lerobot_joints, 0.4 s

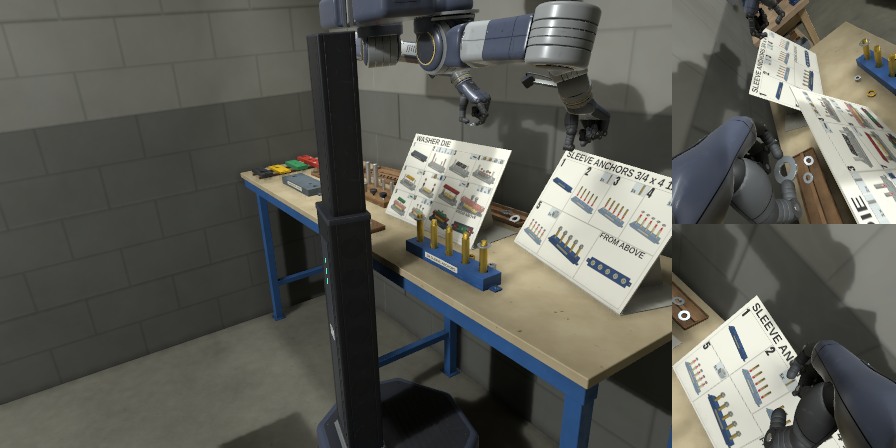R joints 78 90 -104 123 64 -45 30, 413 -221 306, 0 0 -100, 91 42 0, 24, tips 17 20 106, 17 74 108, 7 44 74, -10 41 66, -21 39 59. L joints 79 90 -101 114 111 -51 -46, 375 209 308, 0 0 -100, -34 94 0, 16, tips 17 -25 107, 17 -68 108, 6 -44 66, -10 -42 59, -22 -40 53. Torso joints 805. Base. Camera -388 -1182 595, 19 91 -35, 97 -24 -8
{"right_j1.pos": 77.9, "right_j2.pos": 90.3, "right_j3.pos": -103.7, "right_j4.pos": 123.2, "right_j5.pos": 64.5, "right_j6.pos": -44.9, "right_j7.pos": 30.3, "right_grip.pos": 25, "right_thumb_x.pos": 16.9, "right_thumb_y.pos": 19.9, "right_thumb_z.pos": 106.1, "right_index_x.pos": 16.6, "right_index_y.pos": 74.2, "right_index_z.pos": 107.5, "right_middle_x.pos": 6.6, "right_middle_y.pos": 43.6, "right_middle_z.pos": 73.6, "right_ring_x.pos": -10.2, "right_ring_y.pos": 40.6, "right_ring_z.pos": 65.7, "right_little_x.pos": -21.2, "right_little_y.pos": 38.6, "right_little_z.pos": 59.0, "left_j1.pos": 78.7, "left_j2.pos": 89.7, "left_j3.pos": -101.4, "left_j4.pos": 113.6, "left_j5.pos": 111.2, "left_j6.pos": -51.1, "left_j7.pos": -46.0, "left_grip.pos": 17, "left_thumb_x.pos": 16.8, "left_thumb_y.pos": -25.0, "left_thumb_z.pos": 106.6, "left_index_x.pos": 17.1, "left_index_y.pos": -67.8, "left_index_z.pos": 107.9, "left_middle_x.pos": 6.0, "left_middle_y.pos": -43.8, "left_middle_z.pos": 66.1, "left_ring_x.pos": -9.8, "left_ring_y.pos": -41.7, "left_ring_z.pos": 59.0, "left_little_x.pos": -21.7, "left_little_y.pos": -40.2, "left_little_z.pos": 53.4, "t1.pos": 805.1, "forward.pos": 0.0, "left.pos": 0.0, "turn_left.pos": 0.0}

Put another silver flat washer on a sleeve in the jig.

{"right_j1.pos": 77.8, "right_j2.pos": 90.3, "right_j3.pos": -103.7, "right_j4.pos": 123.3, "right_j5.pos": 64.4, "right_j6.pos": -45.0, "right_j7.pos": 30.5, "right_grip.pos": 25, "right_thumb_x.pos": 16.9, "right_thumb_y.pos": 19.9, "right_thumb_z.pos": 106.0, "right_index_x.pos": 16.7, "right_index_y.pos": 73.4, "right_index_z.pos": 107.5, "right_middle_x.pos": 6.6, "right_middle_y.pos": 43.7, "right_middle_z.pos": 73.2, "right_ring_x.pos": -10.2, "right_ring_y.pos": 40.6, "right_ring_z.pos": 65.9, "right_little_x.pos": -20.7, "right_little_y.pos": 38.6, "right_little_z.pos": 58.2, "left_j1.pos": 78.7, "left_j2.pos": 89.6, "left_j3.pos": -101.5, "left_j4.pos": 113.6, "left_j5.pos": 111.2, "left_j6.pos": -51.1, "left_j7.pos": -46.1, "left_grip.pos": 14, "left_thumb_x.pos": 16.8, "left_thumb_y.pos": -26.1, "left_thumb_z.pos": 105.6, "left_index_x.pos": 17.2, "left_index_y.pos": -63.6, "left_index_z.pos": 106.3, "left_middle_x.pos": 6.0, "left_middle_y.pos": -44.4, "left_middle_z.pos": 67.0, "left_ring_x.pos": -9.9, "left_ring_y.pos": -41.6, "left_ring_z.pos": 60.0, "left_little_x.pos": -21.6, "left_little_y.pos": -40.0, "left_little_z.pos": 53.5, "t1.pos": 805.1, "forward.pos": 0.0, "left.pos": 0.0, "turn_left.pos": 0.9}
